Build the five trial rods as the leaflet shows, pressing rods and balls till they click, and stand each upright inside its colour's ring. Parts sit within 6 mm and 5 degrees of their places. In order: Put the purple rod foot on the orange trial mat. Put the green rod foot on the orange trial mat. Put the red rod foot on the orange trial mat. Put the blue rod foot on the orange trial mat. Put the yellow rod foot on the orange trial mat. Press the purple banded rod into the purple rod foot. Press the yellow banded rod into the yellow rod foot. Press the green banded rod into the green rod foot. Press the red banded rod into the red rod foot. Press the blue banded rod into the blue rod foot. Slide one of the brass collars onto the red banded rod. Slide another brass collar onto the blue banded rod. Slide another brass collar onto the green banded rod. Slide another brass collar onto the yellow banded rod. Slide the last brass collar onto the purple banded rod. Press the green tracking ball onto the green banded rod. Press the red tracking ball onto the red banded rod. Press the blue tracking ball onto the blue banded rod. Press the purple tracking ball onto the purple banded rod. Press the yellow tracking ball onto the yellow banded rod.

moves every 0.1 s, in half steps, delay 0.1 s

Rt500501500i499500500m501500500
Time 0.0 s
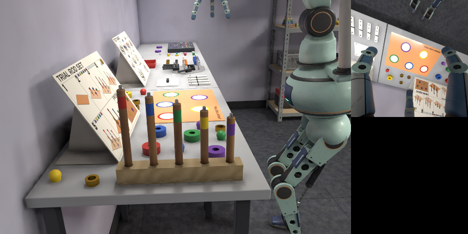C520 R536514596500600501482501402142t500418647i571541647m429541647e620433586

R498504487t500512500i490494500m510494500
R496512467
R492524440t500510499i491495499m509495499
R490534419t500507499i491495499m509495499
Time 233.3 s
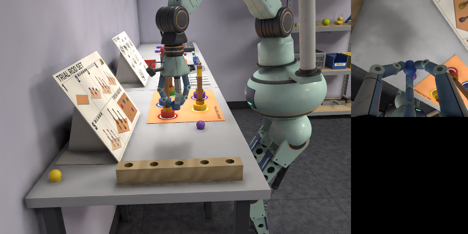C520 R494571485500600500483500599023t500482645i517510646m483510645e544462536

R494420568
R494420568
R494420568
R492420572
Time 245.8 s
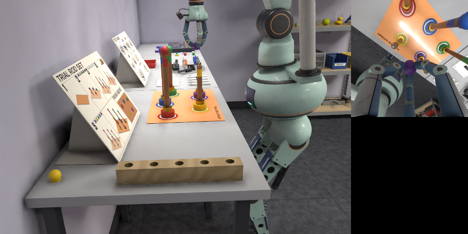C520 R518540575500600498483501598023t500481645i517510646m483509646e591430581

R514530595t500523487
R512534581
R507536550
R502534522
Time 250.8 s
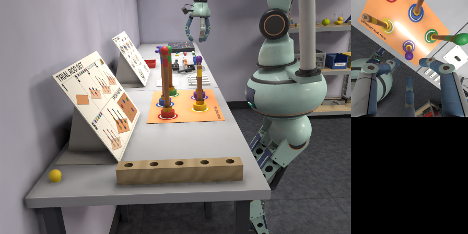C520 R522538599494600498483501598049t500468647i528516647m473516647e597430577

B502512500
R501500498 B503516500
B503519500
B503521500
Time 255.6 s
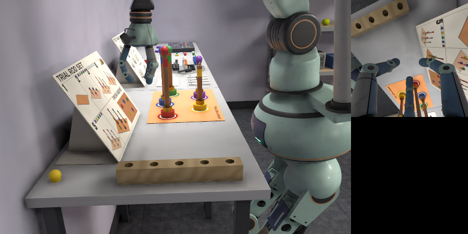C520 R469549465494600499435497576049t500468647i528516647m472516647e544439481

R449522408501464503500
R447526408501464503500
R444530411499462502500
R439534418499464502500
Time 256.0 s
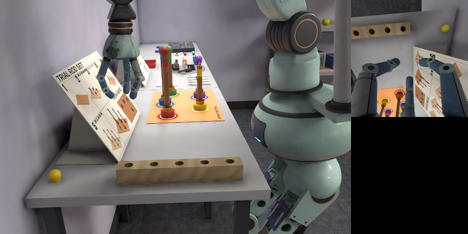C520 R460553447494600499418496558049t500468647i528516647m472516647e532447472

R434542426501464503500
R429550439501466503500
R422556452499468502500
R418562469499470502500
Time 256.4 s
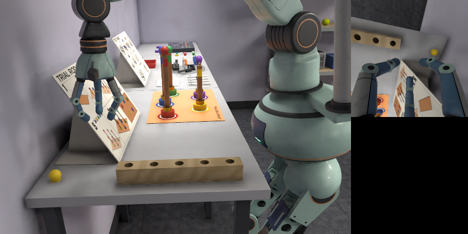C520 R444562429494600499405495531049t500468647i528516647m472516647e518461462

R414568485501470503500
R415570500501472503500
R417570512499476502500
R422568520499482504500
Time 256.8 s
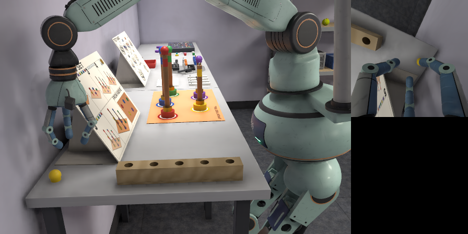C520 R429574424495600498401495511049t500468647i528516647m473516647e505483457

R436562523499490504500
R459552519
R479540511
R492522504
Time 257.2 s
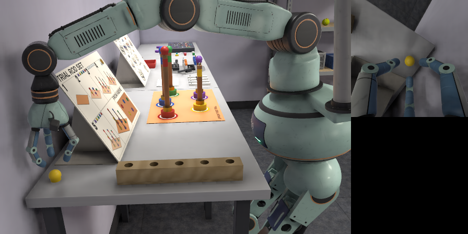C520 R414588428495600498400495500049t500468647i528516647m472516647e496505458

hold
hold
hold
hold
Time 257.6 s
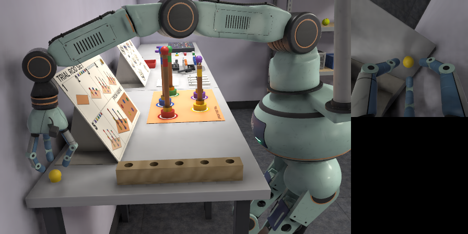C520 R412592428494600497400494500049t500468647i528516647m472516647e496508458

hold
hold
R499514504
R498526506t500504500i496498500m503498500
R499532504t500507498i491495497m509495497
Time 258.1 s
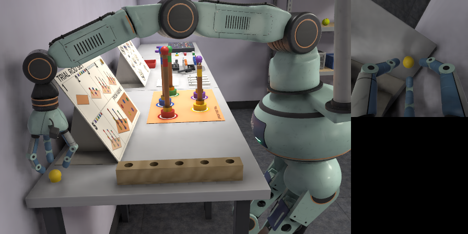C520 R412594429494600497400494500048t500468647i528516647m473516647e496508458

R499528502t500503500i497498500m503498500
R502524501t500508498i490494497m510494497
R500520500t500498501i502501501m498501501
Rt500498501
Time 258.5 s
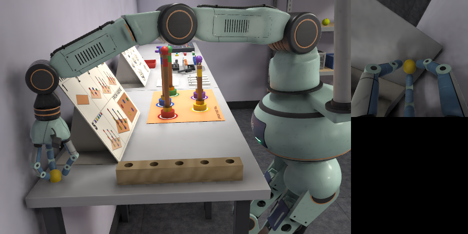C520 R412600429494600497400494500030t500476645i519511645m481511645e495512458

Ri505503502m495503502
R500500500t500505500i496498501m503498501
Rt500512500i491495500m509494500
Rt500512500i490494500m510494500
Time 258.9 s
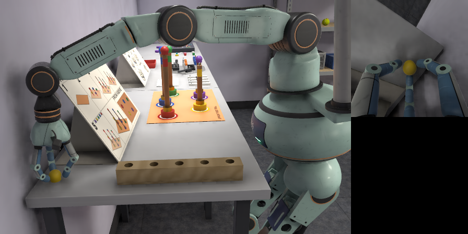C520 R412601429494600497400494500033t500476646i521512647m479512647e495513458

Rt500502500i497498499m503498499
Rt500510494i485491491m515491491
Rt500520488i473484481m526485481
Rt500525484i468482476m531482476
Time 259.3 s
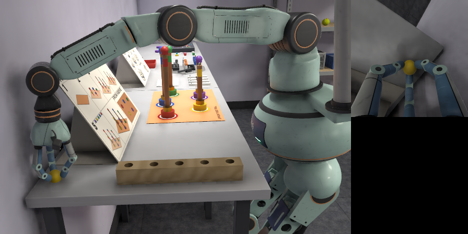C520 R412601429494600497400494500025t500480646i518510646m482510646e495513458

Ri469483477
Rt500523486m530483478
hold
Ri470482477
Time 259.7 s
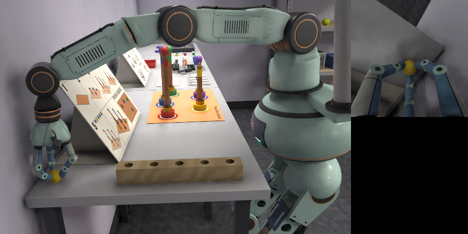C520 R412601429494600497400494500023t500481645i517510646m483510646e495513458

R500498500
R502484501
R507468498
R527456491
R552452485
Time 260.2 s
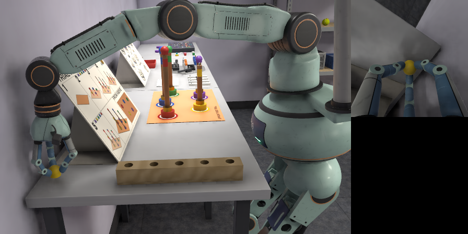C520 R413597429493600497400493500023t500481645i517510646m483510645e495509458

R574444485
R584440491
R590438499
R592440511
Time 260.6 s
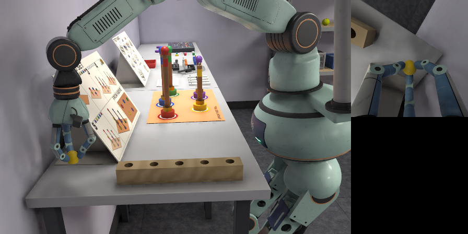C520 R429584426493600497400493500023t500481645i517510646m483510645e503485458

R590442523
R587444535
R583448548
R578452559
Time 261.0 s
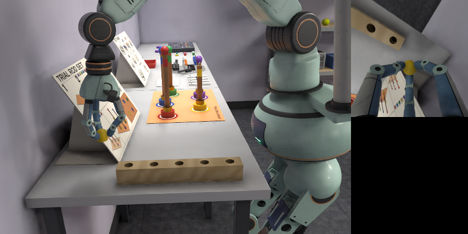C520 R449572432492600497400492500023t500481645i517510646m483510645e517463462

R573456568
R568460576
R563464583
R557468587
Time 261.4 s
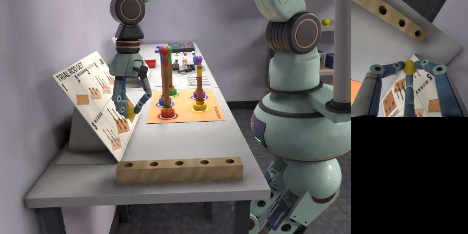C520 R463564445493600497400493500023t500481645i517510646m483510645e531448472

R552472590
R551474593503500499500
R550476595
R547476597
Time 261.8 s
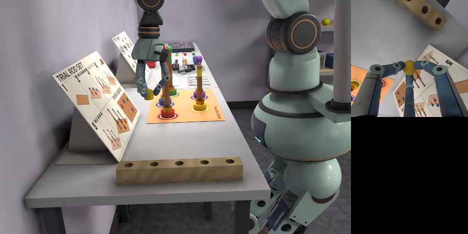C520 R477557466493600497400493500023t500481645i517510646m483510645e544439481

R543480597
R541480601
R542482599
R541482601
